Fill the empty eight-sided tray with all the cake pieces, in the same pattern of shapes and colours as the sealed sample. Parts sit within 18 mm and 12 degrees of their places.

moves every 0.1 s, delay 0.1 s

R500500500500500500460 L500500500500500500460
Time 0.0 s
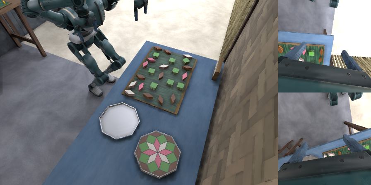C553 R422654474500600497554503584110e348615482 L501662548499600498557502582110e502641613

R500500500500500500460 L498507503500499500460e501499506
R500500500500500500460 L494519506500498500460e503498515
R500500500500500500460 L489534511500497500460e504497526
R500500500500500500460 L485548516500496500460e505500530
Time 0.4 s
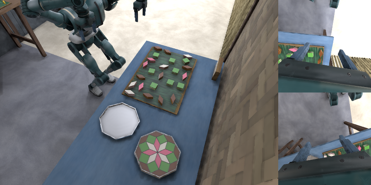C553 R422654474500600497554502584084e348615482 L499668549499600498555502583086e502641616

R500500500500500500461 L483556519500495500460e507511529
L482558520500495501500e509521524
L485550517500495501500e508522518
L488539513500496500500e505515513
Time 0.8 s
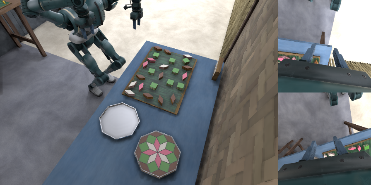C553 R422654474500600497554502584048e348615482 L492691557499600498549502587050e505645628

L492524508
L497510503500499500500
hold
hold
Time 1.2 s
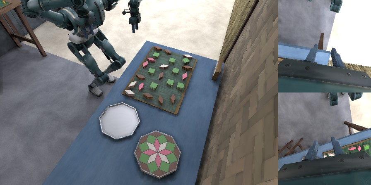C553 R422654474500600497554502584041e348615482 L490699560500600498546502589041e506649631

hold
hold
R498500498500501500500
R496499495500504499500
R493499490501506497500
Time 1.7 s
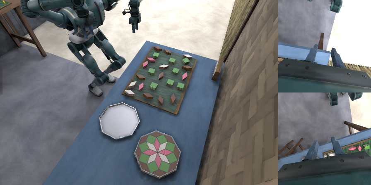C553 R421654473500600497555502584041e348615482 L490699560499600498546502589041e506649631

R491499486502508496500e487506500
R488500483502510495500e484507500
R485500480503513495500e482510499
R482501477504515494500e480514498
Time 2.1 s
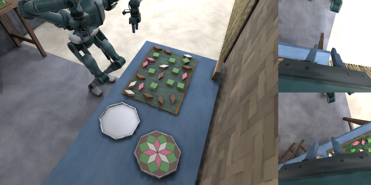C553 R417654467506600499565496576041e343617482 L490699560499600498546502589041e506649631

R480504474505516493500e478517498
R478506474506517493500e477520497
R477510473507518493500e477524496
R477515473508518492500e478527496
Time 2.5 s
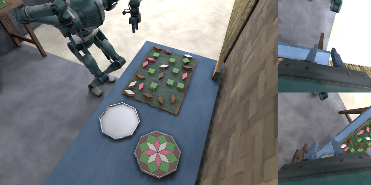C553 R408655457517598505580483557041e334624481 L490699560499600498546502589041e506649631

R479520473510518492500e479531495
R482524474512518492500e483533493
R486529476513518493500
R491534479514517494500
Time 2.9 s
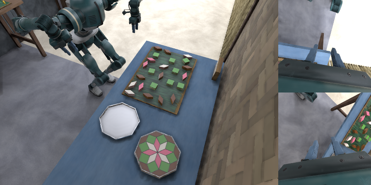C553 R400664445531594514589466530041e325637478 L490699560499600498546502589041e506649631

R497537483515515495500e496540489
R505540486515513496500e502541487
R513542490516511497500e509539485
R521542494516509498500e514538484
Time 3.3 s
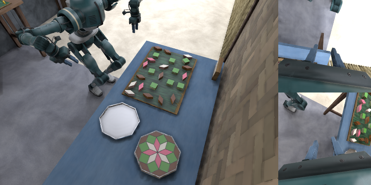C553 R400680439542587527590456503041e323654473 L490699560499600498546502589041e506649631

R529540499515507500500e521536484
R537537504513505502500e527531483 Le500500500
R542534508511503504500e532525483
R547528511509501505500e538518483
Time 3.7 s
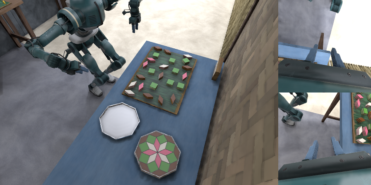C553 R413697439544580541590458485041e332669467 L490699560499600498546502589041e506649631

R548524513507500507500e540511485
R549519515504499508500e542505487
R548514516502499509500e543498489
R545509516499499510500e544494491
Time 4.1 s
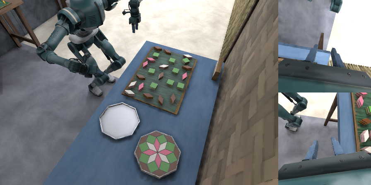C553 R433706445535580548594470482041e349675461 L490699560499600498546502589041e506649631

R541505514496498510500e541486494
R536503511493498510500e539482496
R531500506491499510500e536479499 Le500500500
R525499502489499510500e532477502
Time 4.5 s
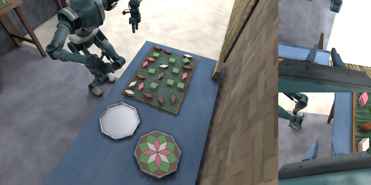C553 R449708450521588543598483486041e367669458 L490699560499600498546502589041e506649631

R520497498488499509500e529478503
R515496494488500507500e523477504
R511495490488500506500e519477505
R507493487487500506500e516477506
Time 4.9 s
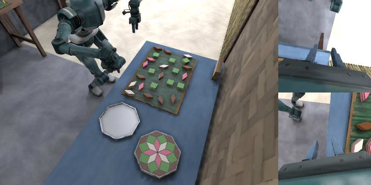C553 R457707449510595528599493489041e379660459 L490699560499600498546502589041e506649631

R505492486488500506500e515480506
R503491486489500505500e513482506
R501491486490500504500e509482506
R500491487491500504500e508485506
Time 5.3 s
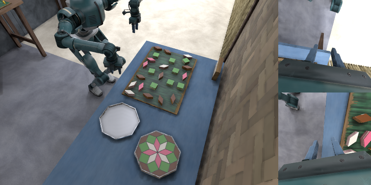C553 R459703443502599511599499490041e386651462 L490699560499600498546502589041e506649631

R500491489492500503500e506487505
R500493490493500503500e505491504
R500494493495500502500e504493503
R500496495e501495503
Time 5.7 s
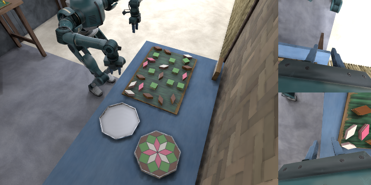C553 R459700439498600501599502490041e388646464 L490699560499600498546502589041e506649631

R500498498499500500500
R500500499
hold
hold
hold
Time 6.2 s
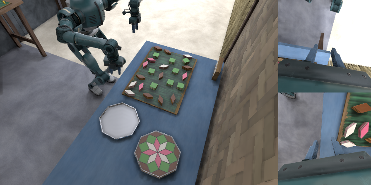C553 R459699438498600499599502489041e389645464 L490699560499600498546502589041e506649631

B501499501
B505495505
B512490510
B518485516
B524480521
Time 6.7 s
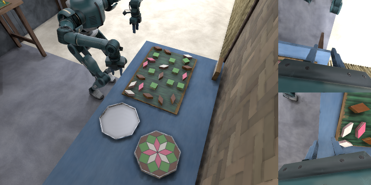C553 R463699435498600499600502491041e391645462 L491699558499600498545502589041e507649630

B529476525
L500500500 B534472529
B538469533
B541466536
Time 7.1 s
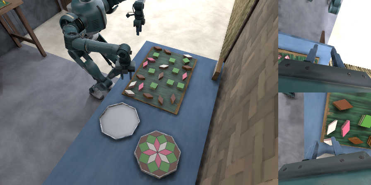C553 R480699426498600499600502499041e405645448 L498699550500600498538502593041e508649624

B543465538
B544464538
B545464539
B545464538
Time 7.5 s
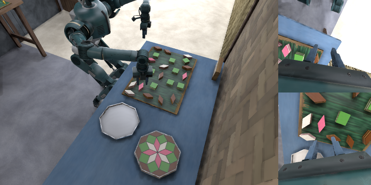C553 R505699414498600499599502510041e428645428 L510699540500600498527502596041e511649615

B543465537
B540467535
B536470532
B532473529
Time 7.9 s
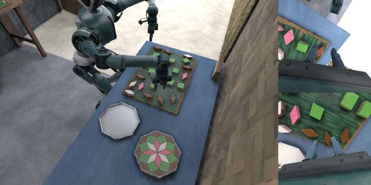C553 R530699406498600498598502521041e453645412 L522699532500600498517502599041e515649606

B528477525
B523481520
B517486514
B510491509
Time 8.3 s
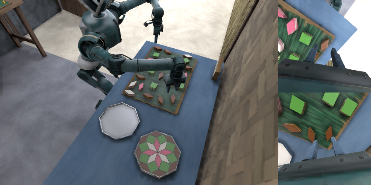C553 R547700402498600498596503527041e471645402 L530699527500600498510502599041e518649600

hold
hold
hold
hold
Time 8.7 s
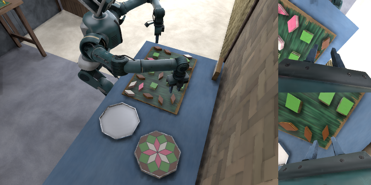C553 R549699402498600498596502528041e474645400 L531699527500600498509502600041e519649599

hold
hold
R502515500500501500500 L505515502500499500500
R503531499500503500500 L509531503500498500500
R503540499500504501500 L510539504500497500500
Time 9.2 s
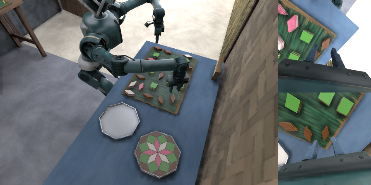C553 R550701402498600498596502528041e475645400 L531701527500600498508502600041e519650599

R503537499500503500500 L508536502500497500500
R502529500 L504529501
R501520500 L502521501
R500510500 L500510501
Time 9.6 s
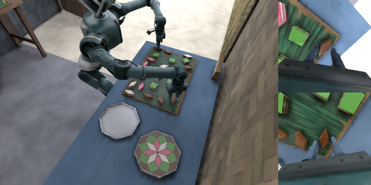C553 R551716402498600498597503524041e477652399 L535716528500600498505502600041e521658599

hold
L500500500
hold
R500500500500500500484 L500500500500500500483
hold
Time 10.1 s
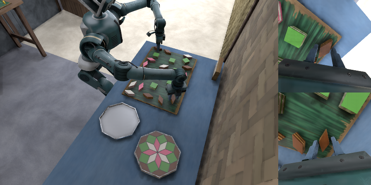C553 R551719401498600498597502524041e477653399 L535719528500600498505502600041e521659600

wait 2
R500500500500500500494 L500500500500500500494
hold
R500499500 L500499500
R500494500 L500493500
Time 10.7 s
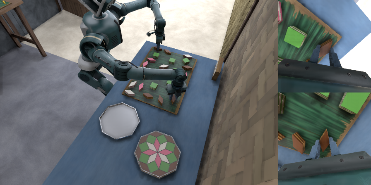C553 R551719401498600498597502524028e477653399 L535719528500600498505502600028e521659600

R500487500 L500487500
R499482500 L500483500
R499481501499499500500 L500482499500499500500
R494485505499491500500 L498485490500494500500e502489490
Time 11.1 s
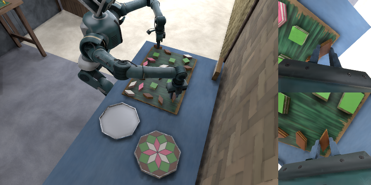C553 R551713401498600498597502524028e476651399 L535713528500600498505502600028e520657600

R489491511500481500500 L495490480500488500500e505489481
R481496516500473500500e484493490 L491495466500484500500
R476498522500468501500e482495489 L489498456500481500500
R473499526500466501500e481496489 L487500449500480500500
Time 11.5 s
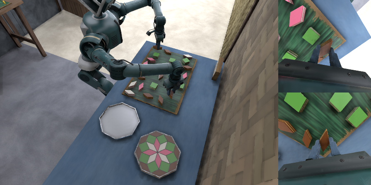C553 R545710407499600497586503551028e472649396 L532709517500600498487502599028e522653592

R472501527501466501500e481499489 L487501447499479500500
R472501527501466500500e483500490 L487500447499479500500
R472500527501466500500e485500492 L487500448499479500500
R473500526500466501500 L487500449500480499500
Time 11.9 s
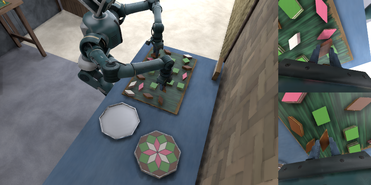C553 R534710418501600497550502586028e464648392 L526710495501600498457502590028e525651571

R474500525500467501500 L488500452500480499500
R479500520500471501500 L491500461499482500500
R484500515500476500500 L493500472499485500500
R492500508500486500500 L497500485499492500500
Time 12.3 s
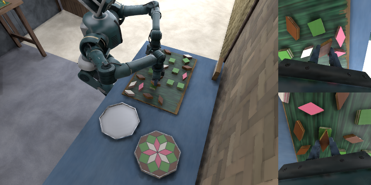C553 R524710427501600497508503600028e460648389 L521710476501600499434502575028e523651552

R497500503
R500500500501499501500
R500500500 L500500501500500500500
R500500500500500500500
